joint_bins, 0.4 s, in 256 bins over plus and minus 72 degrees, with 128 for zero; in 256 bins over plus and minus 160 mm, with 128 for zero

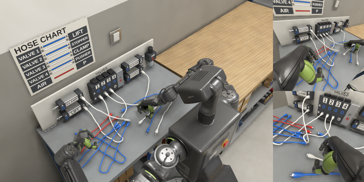R joints 81 39 -95 130 38 -64 106, 399 1 43, -5 44 -90, 99 11 0, 18, tips 17 23 106, 17 70 107, 6 43 74, -10 40 66, -21 39 60. L joints 108 100 -97 110 131 -64 4, 361 341 182, -17 -65 -74, -97 26 -1, 14, tips 17 -26 107, 17 -68 108, 7 -44 74, -10 -41 66, -21 -39 60. Torso joints 377. Base. Camera -284 616 1147, 55 -46 -70, -67 -74 -4

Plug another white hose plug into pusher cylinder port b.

128 128 128 128 128 128 128 36 128 130 128 128 127 130 128 128 129 128 128 128 128 128 128 128 128 128 128 128 128 128 39 128 128 128 128 128 128 128 128 128 128 128 128 128 128 128 128 128 128 128
